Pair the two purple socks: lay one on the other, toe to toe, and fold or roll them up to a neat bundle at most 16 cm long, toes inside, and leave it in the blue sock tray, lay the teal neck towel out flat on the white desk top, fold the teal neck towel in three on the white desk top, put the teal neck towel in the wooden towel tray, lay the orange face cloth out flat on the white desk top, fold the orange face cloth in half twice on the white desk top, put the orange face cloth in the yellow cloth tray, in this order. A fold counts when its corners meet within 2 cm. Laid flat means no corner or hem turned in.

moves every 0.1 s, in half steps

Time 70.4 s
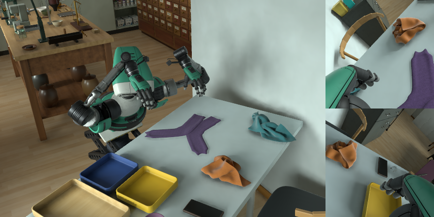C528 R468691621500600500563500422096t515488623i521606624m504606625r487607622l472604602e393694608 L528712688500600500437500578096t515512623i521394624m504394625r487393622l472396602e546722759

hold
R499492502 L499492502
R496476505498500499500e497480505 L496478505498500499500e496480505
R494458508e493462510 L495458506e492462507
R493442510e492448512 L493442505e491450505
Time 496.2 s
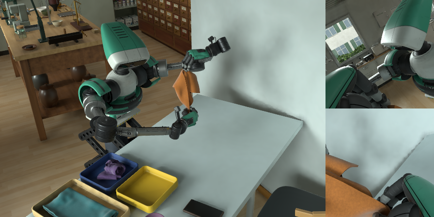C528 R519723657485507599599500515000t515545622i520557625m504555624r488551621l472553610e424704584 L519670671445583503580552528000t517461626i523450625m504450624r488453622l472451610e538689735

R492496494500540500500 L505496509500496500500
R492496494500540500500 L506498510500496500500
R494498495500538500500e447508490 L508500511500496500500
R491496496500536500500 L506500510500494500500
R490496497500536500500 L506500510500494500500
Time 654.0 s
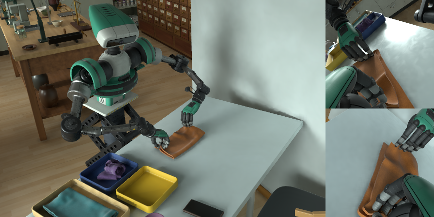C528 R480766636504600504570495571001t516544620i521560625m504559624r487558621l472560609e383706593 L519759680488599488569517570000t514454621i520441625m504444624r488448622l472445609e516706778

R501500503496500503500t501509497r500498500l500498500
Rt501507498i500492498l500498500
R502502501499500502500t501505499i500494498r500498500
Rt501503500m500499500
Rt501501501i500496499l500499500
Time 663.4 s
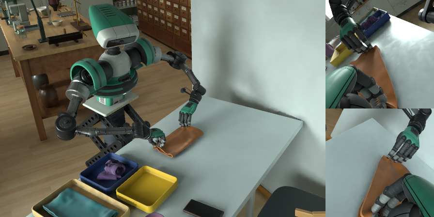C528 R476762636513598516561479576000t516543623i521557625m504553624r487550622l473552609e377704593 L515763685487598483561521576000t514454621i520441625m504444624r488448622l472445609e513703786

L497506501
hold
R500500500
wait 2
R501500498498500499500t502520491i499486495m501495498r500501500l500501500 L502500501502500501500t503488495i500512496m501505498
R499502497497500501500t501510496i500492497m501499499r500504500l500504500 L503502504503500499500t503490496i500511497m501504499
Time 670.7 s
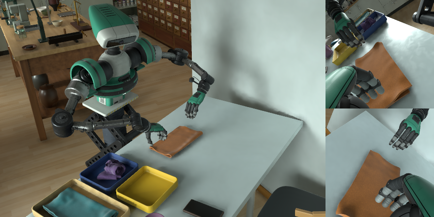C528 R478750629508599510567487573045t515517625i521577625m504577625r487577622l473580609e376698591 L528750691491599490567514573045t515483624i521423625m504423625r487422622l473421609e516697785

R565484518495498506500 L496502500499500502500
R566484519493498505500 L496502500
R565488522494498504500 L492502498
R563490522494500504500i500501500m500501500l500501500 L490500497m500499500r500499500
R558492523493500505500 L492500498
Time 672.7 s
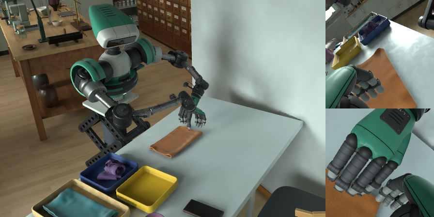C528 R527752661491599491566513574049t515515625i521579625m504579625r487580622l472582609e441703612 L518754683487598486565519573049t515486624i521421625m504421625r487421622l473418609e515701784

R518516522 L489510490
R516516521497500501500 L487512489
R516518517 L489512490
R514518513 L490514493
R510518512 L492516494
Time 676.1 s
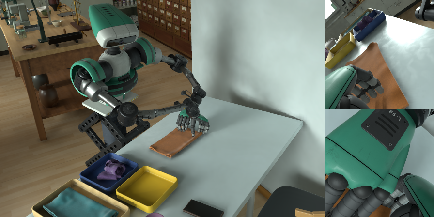C528 R532766666490599488566515574043t515519625i521578625m504578625r487574622l472576609e446706621 L514765681487598485565520573045t515483624i521423625m504422625r487425622l473423609e514707781

R495506493496500505500t502526493i500484497m500491498r500497500l500497500 L495502496496500505500t502479496i500510499m500506499r500503500l500503500
R495504493496500505500i500487498m500492499r500496500l500496500 L495500496496500503500t501481495i500511498m500508498r500504500l500505500
R494500495496500505500t501511497i500491499m500493499r500494500l500494500 L495500496496500503500t500492498i500507499m500506499r500506500l500506500
R495500496496500503500t500501501i500496500r500493500l500493500 L495502496496500503500t500498500m500505500r500506500l500506500
R497502496496500503500t499497502i500498500m500497500 L495504496496500503500t500503502m500503501r500506500l500505500
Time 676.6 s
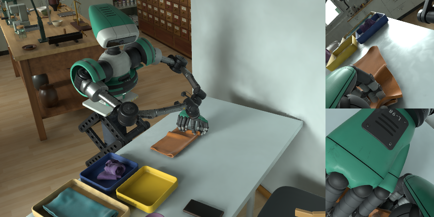C528 R531766664487598486565519573010t517541620i521564624m504568624r487569622l472571609e446706621 L513766679485597482565523573012t516461620i520436623m504431624r487431622l473429609e513708781

R495504496496500503500t499496502m500498501r500495500l500495500 L495504496496500503500i500501501l500504500
R495502496496500503500t499496502i500499500 L495504496496500503500t500500501i500502501m500503500r500503500l500503500
R495502493496500503500l500497500 L495504496496500503500t500497500i500503500m500503500r500503500l500503500
R495504493496500503500t500500501i500498500m500499500r500498500 L495502496t500495499i500504499m500504500r500503500l500503500
Rt501506498i500495499m500497499l500498500 L495502496499500502500t500494498i500504499m500504499r500503500l500503500
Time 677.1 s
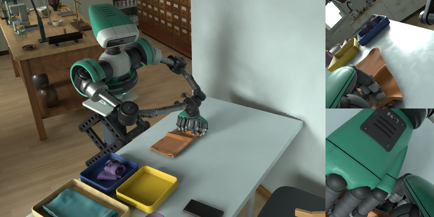C528 R530766663485597483565523573013t516536622i521563624m504565624r487562622l472564609e446705621 L512767678482596479564527572009t517462622i520439624m504435624r487437622l473435610e513709780

R496504494t501509497i500494499m500496499r500498500 L496502494499500502500t500493498i500505499m500504499r500503500l500503500
R495504493499500502500t502515494i499490498m500494499 L496502494t500492497i500506499m500504499
R495504493t502516494m500495499l500499500 L495502496t501490496i500507498m500504499l500502500
R496504494t502517493i499489497m500495499r500499500l500499500 L495504496t501486494i500509497m500505499r500502500l500502500
R496504494t502517493i500488496m500495498r500498500l500498500 Lt501485494i500509497m500506499
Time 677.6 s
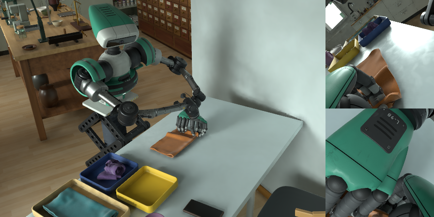C528 R529766663485597482565523573006t515540621i521561624m504561624r487560622l472562609e446705620 L511767677482596479564528572003t516458620i520442624m504439624r487441622l472439610e513710780

Rt502518492i500487496m500494498r500497500l500498500 Lt502485494i500510497r500502500l500502500
Rl500498500 L498502499t502484493m501506498
Rl500498500 Lt502483493i500512496m501507498r500502500l500502500
Ri499486496m501494498r500499500 L498504499r500502500
Rt502518492 Ll500502500
Rt502519492r500499500l500499500 Lt501482492i499512495m500508497r500503499
Ri499486495m500494498l500499500 Li499513495
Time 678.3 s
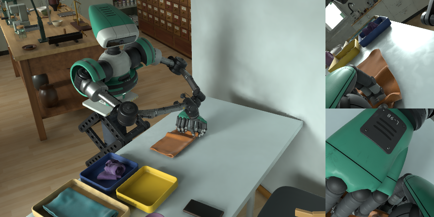C528 R529766662485597482565523573004t515541622i521561625m504560625r487557622l473558609e446705620 L511766677482596478564528572001t517457621i521442624m504440625r487444622l472443609e513710779

Rm500493498r500499500 Ll500501500
Ri499485495r500499500l500499500
Rt503520491l500499500
Rr500499500
Rt503521491l500499500
Rm500493497 Lm500508497
Rr500499500
Ri499484495m501492497l500499500
R498504495 Ll500501500
R498502495500502500500 L500500500503500499500
R498498495t503522490i500484494r500499500l500499500 L498496499
R500494496m500492497 L498494499505500498500
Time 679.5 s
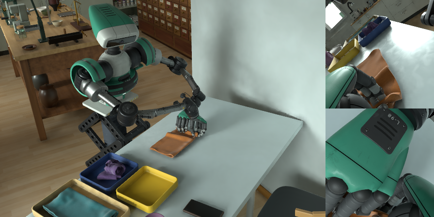C528 R528766662485597483565523572004t515540622i520560626m504559625r487554622l473556609e445705619 L511766677482596479564528572001t517457621i521442625m504440625r487444622l472444610e513710779

R500490496 L498492499t502481492r500502500
R499488497503500499500 L498490499504500497500
R496486498504500497500i499483494 L497488501504500497500i499514495
R496486498504500497500t503523490r500499500 L497488501504502495500m501509497
R496486498504500497500 L498486499504500495500t502481491r500502500l500501500
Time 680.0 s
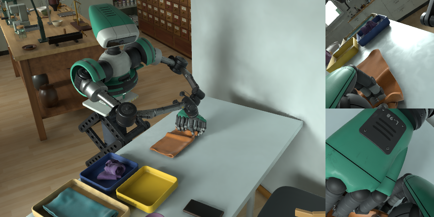C528 R528763662486598484565521573004t516540622i522560626m504559626r487553622l473555609e444705618 L510764677484597483565523572001t517456622i521442625m504440625r487445622l472444609e514708779

R499486497504500495500m500491496l500499500 L499486497504500495500i499515494m501510496
R498490499504500495500 L501488498
Rt502523489i498482493r500499500
Rm501491496l500499500
R500498500 Lt502480490
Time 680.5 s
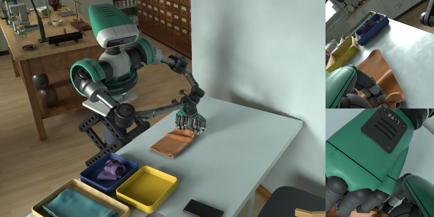C528 R528761661488598487566518573004t516541623i521560626m503559626r487552622l473554609e443705616 L511762676486598485565521573000t517457622i520442625m504441626r487447622l472445609e515707779

hold
R500496500 L498498499
R495488496 L494488495503500499500
R493474492503500499500 L490476488504500497500
R490466488504500497500 L487468485504500495500
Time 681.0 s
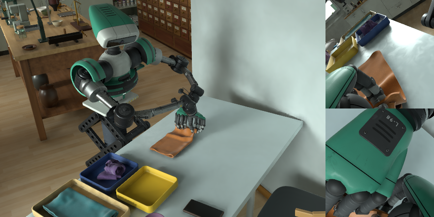C528 R527758660489599488566517573004t516541623i521560626m504559626r487552622l473554609e442705615 L510759675487598486565519573000t517457622i520442625m504441626r487447622l472445609e515707778

R488466488504498495500 L487466485504500495500
R486470487504500495500 L487468485505500494500
R486474487504500495500 L487470485504500495500l500501500
R485474486504500497500 L485472484504500495500
R484474483504500497500 L484474483504500495500
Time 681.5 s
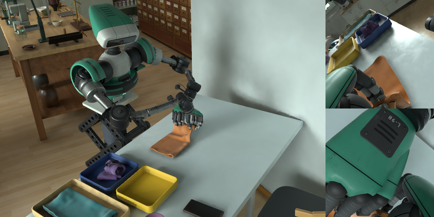C528 R524751657492599491566512574003t516541622i521560626m504559626r487552622l473554609e437704609 L506751671491599490566513574000t517457622i520442625m504441626r487447622l472446610e517706775

R481474480506500496500 L481474480507500495500
R478476476506500496500 L479476479507500495500
R476478475506500496500t502523490 L478476476507500495500i500515494
R476482475504500495500 L478480476505500494500
R476484475504500495500 L476482475505500494500
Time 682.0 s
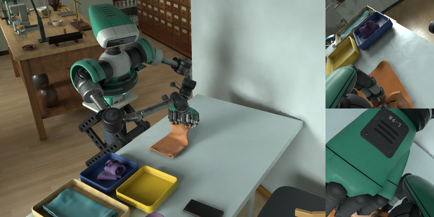C528 R519745651497600496567506574003t516542623i521561626m504559626r487552622l473554609e430704603 L502746666496600496567506574000t517457622i522442625m504441626r487447622l472446609e520707768

R476488475507500495500e465496476 L476486475507500495500
R475490474507500495500 L477488473508500493500
R472490471507500495500m501490495 L476490473508500493500
R472492471508500493500 L474492472508502493500
R474496472508500493500 L475496474507502495500
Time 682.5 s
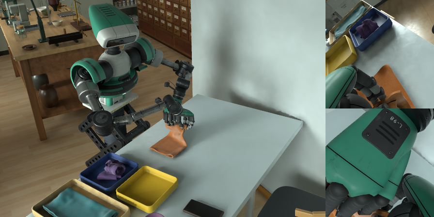C528 R513743646502600501567498574003t516542623i521561627m504560626r487552622l473554609e420704597 L496744660501600502567497574000t517457622i522442625m504441626r487447622l472446609e522708757

R482500482506500496500 L483498481504500495500
hold
L500498500
hold
hold
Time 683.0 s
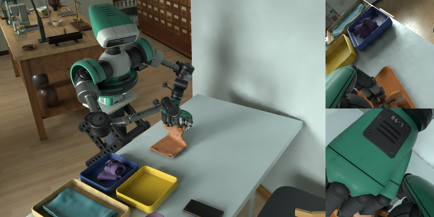C528 R511743644503600504567495574003t516542622i521561627m504560626r487552622l473554609e416704596 L494743658503600504567495574000t517456622i522442625m504441626r487447622l472446609e522709753

R499498497 L496500498
R492500489501502498500 L491500491501502498500
R483500481504502495500 L483502485504502497500
R478502476505500494500 L478504481504502495500
R476502475504500495500 L476506480504500495500
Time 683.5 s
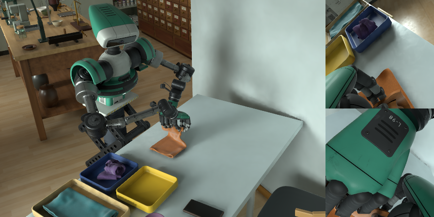C528 R508743640506600506567492573003t516542622i521561627m504560626r487552622l473554609e412705595 L492744656505600506568492573000t517456622i522442625m504441626r487447622l472446609e522709749

R477504478504500495500 L478504481504500495500
R480504477506502496500 L480504481504502495500
R480506477506500496500 L481504484504502495500
R481508480504500495500 L481508484504500495500
R480508481504500495500 L482508482503500495500e500496473
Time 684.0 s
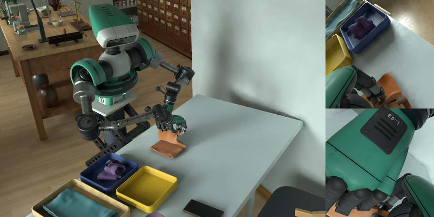C528 R503745635510599510567486573003t516543622i522562627m504560626r487552622l473554609e403706593 L487746651509599510567486573000t517456622i522442625m504441626r487447622l472446609e521710741

R480510481504502497500 L484510483503500495500
R480512481504502497500 L482510482504500497500
R482516482504500495500 L481514484504502497500
R482516482504500495500 L482516482504502497500
R482518482504500497500 L484516483504500495500
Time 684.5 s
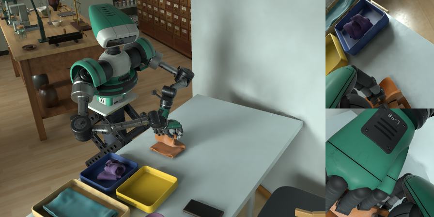C528 R498748630513598513567482572003t516543622i522562627m504560627r487552622l473554609e396706593 L482749646512598513568482571000t517456622i522442625m504441625r487447622l472446609e520710734

R483516485504500497500 L487516485
R485516486504500497500 L486514487502500496500
R486514487 L487514489
R488514488504502497500 L489514490502502496500
R490512488 L491514491
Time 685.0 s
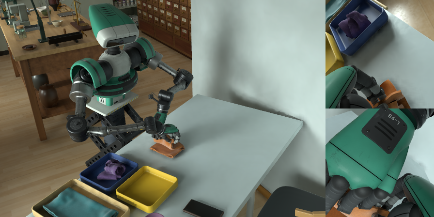C528 R495752627515598515567479571003t516543622i522562627m504561627r487552622l473554609e391707593 L480752644515598515567479571000t517456622i522443625m504441625r487447622l472446609e518712729

R489514490 L491514491503500499500
R491512491501500498500 L493514492503500499500
R491514491 L492512494
R493514492503500499500 L494512495501502498500
R494512495 L494510495
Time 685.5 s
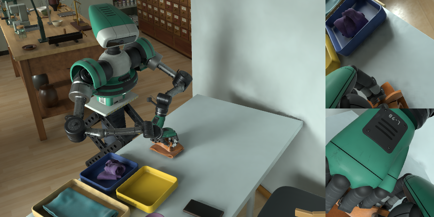C528 R493756625516597517567477570003t516543622i522562627m504561627r487552622l473554609e388708594 L478756642516597517568476570000t517456622i522443625m504441625r487447622l472446609e517713726

R497508496501500498500
L498502499
hold
hold
hold
R504488506 L503492504500498500500
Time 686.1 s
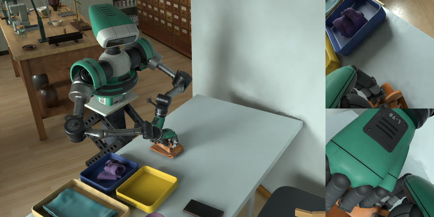C528 R492756624516597517567476570003t516543622i522562627m504561627r487552622l473554609e388708594 L477757641516597517568476570000t517456622i522443625m504441625r487447622l472446609e516713726

R510478512 L507484508
R514472513497500501500e517488493 L512478512497498501500
R514474513496498503500 L514478513
R514474513 L514478513498498504500
R515474516499498502500 L514480513498498504500
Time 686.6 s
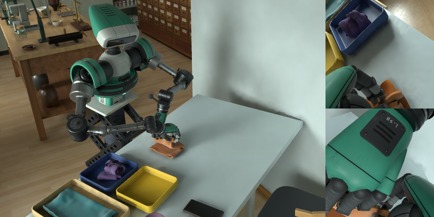C528 R496750628515598516567478571003t516543622i522562627m504561627r487552622l473554609e391706593 L480752644515598516567479571000t517456622i522443625m504441625r487447622l472446609e518712729

R516474517496498503500 L515482514498498504500
R518474518 L515482514496498503500
R519476520496500503500 L516482517
R519476520496500505500 L518480518496498503500
R520474523496498505500 L518480518496498505500
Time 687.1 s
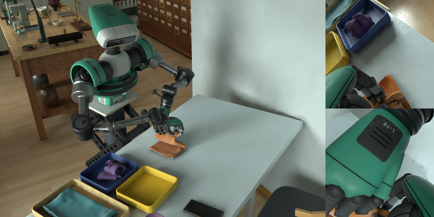C528 R500744632512599512567483572003t516543622i522562627m504561627r487552622l473554609e398705592 L484747648512598513566482573000t517456622i522443625m504441626r487447622l472446609e521710735

R523474522496498505500 L520482519496498505500
R524476523496498505500 L521482521496500505500
R525480526496498505500 L524484523496500505500
R525484526496498503500 L526488524496500505500
R526488524495500502500 L524492523497498505500
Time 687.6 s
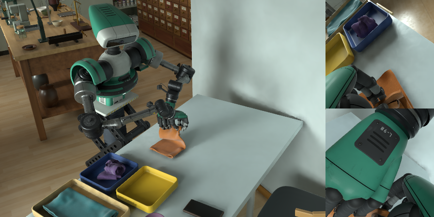C528 R506739638508599509566488574003t516543622i522562627m504560626r487552622l473554609e407704593 L490743653508599509566488574000t517456622i522443625m504441626r487447622l472446609e522709744

R527494522494500504500 L524494523497500505500
R526496524 L524498523496500505500
R524500525496500503500 L524500523
R524502525496500503500 L522500524496500503500
R525502526496500503500 L522500524496500503500
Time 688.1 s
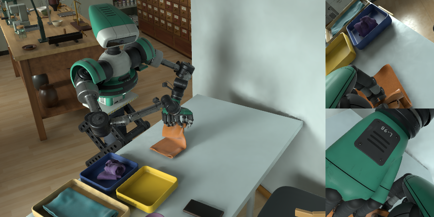C528 R512739644505600505567493574003t516543622i522562627m504560626r487552622l473554609e416704596 L496743659505600505567493574000t517456622i522443625m504441626r487447622l472446609e523708752

R524504527496500503500 L524504525496500505500
R526506528496500503500e536492513 L524506525
R524510527496500503500 L522506524496500503500
R516506517 L515502516
R505502507
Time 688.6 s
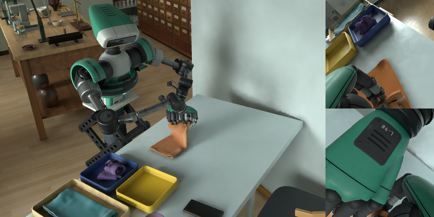C528 R518741650502600503567496574003t516542623i522561627m504560626r487552622l473554609e425703600 L501744664503600503567496574000t517456622i522443625m504441626r487447622l472446609e522707761

hold
hold
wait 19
L500500500
hold
hold
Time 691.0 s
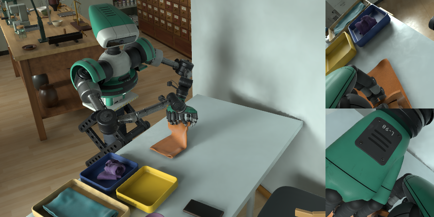C528 R518741649503600503567496574003t516542623i522561627m504560626r487552622l473554609e424703600 L501744664503600503567496574000t517456622i522443625m504441626r487447622l472446609e522707760

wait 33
R493496492501500498500 L493494492503500499500
R485492484504500497500 L487490485504500497500
R482490478504500495500 L484488479504500495500
R482492478507500495500 L484490479504498495500
R484496479504500495500 L484490479504500497500r500501500
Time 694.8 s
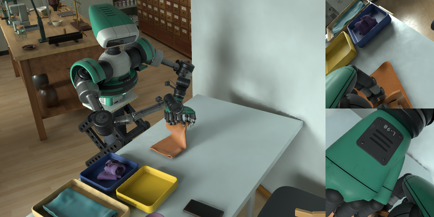C528 R515740646506600506567492574003t516543623i522562627m504560626r487552622l473554609e420704597 L498742660505600506566492575000t517456622i522443625m504441625r487447622l472446609e523707755

R484498479506500496500 L483494481504500497500
R484496479504500495500 L483496481504500497500
R482498478506500496500 L483496481504500495500
R482498478504500495500 L483498481504500495500
R482500478504500495500 L483500481504500495500e503494470
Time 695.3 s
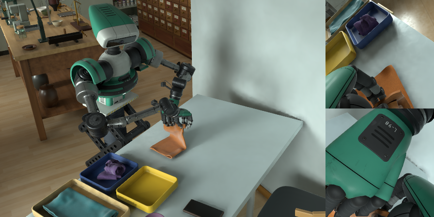C528 R511739641509599510566487574003t516543622i522562627m504560626r487552622l473554609e412705595 L494741656508599509566488574000t517456622i522443625m504441625r487448622l472446609e523708747

R481504480504500495500 L483502481504500497500
R481504480506500496500 L485502481504500497500
R481504480506500496500 L482504482504500497500
R481504480504500495500 L482504482504500497500
R481506480504500495500 L482506482504500497500
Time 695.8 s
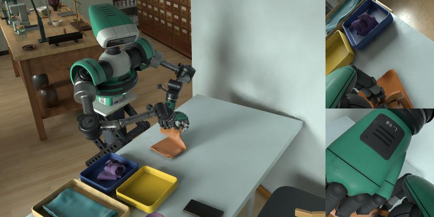C528 R506740636513598514566481573003t516543622i522562627m504560627r487552622l473554609e405706594 L490742651511599513566483574000t517456622i522443625m504441625r487448622l472446609e523707740

R483508481504500495500 L482506482502500496500
R488506488 L488504488
R495502496
hold
L501500503500500500500
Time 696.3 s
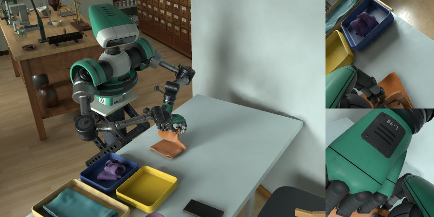C528 R504741633515598516565478572003t516543622i522562627m504561627r487552622l473554609e401706593 L488743648512598514565482573000t517456622i522443625m504441625r487448622l472446609e522708736

hold
hold
hold
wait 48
R509500509499498502500 L509498509499500502500
R517500519498498504500 L517498519498500504500
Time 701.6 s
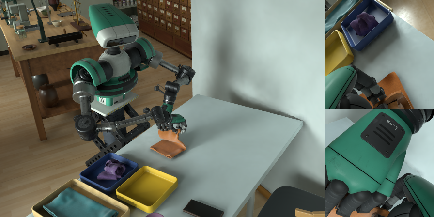C528 R504741633514598516565478573003t516543622i522562627m504561627r487552622l473554609e402706593 L488743649512598514565482573000t517456622i522443625m504441625r487448622l472446609e522708737

R524498525496500503500 L524500527496500503500
R523500527496500505500 L526502528496500505500
R524500525496500505500 L524502527496500505500
R523500522496500505500 L524502525496500505500
R523502522495500502500 L523500527496500505500
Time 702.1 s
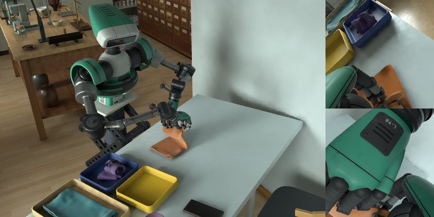C528 R510742639510599513566484574003t516543622i522562627m504560627r487552622l473554609e410706595 L494743655509599510566487574000t517456622i522443625m504441625r487448622l472446609e523708747

R522502524495500502500 L524500527496500505500
R523504527494500504500e534492508 L524500529496500505500
R523506527496500505500 L524504529496500505500
R524508527496500505500 L524508529496500505500
R523510527493500505500 L525510530495500506500
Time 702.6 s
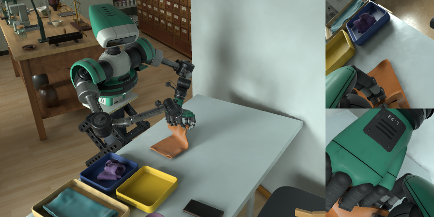C528 R516743646507599509566489574003t516543622i522562627m504560626r487552622l473554609e419706598 L500744662505600506566493574000t517456622i522443625m504441625r487447622l472446609e523707757

R523512527493500505500 L524514529495500506500
R523514527493500505500 L524516527493500505500
R521516526494500504500 L524518525494500504500
R520516523495500502500 L524516525496500505500
R519518520496500503500 L521516521
